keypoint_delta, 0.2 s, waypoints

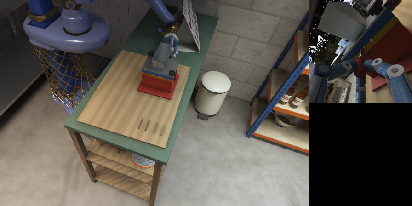R 129 812 978, -10 6 -99, -13 99 7, 15, tips 0 -15 145, 12 8 146, -15 9 146. Base. Camera 938, 5 79 61, 100 -6 0

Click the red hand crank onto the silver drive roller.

R501501494491512502497484499t499518490i474486481m528485481 B500501500
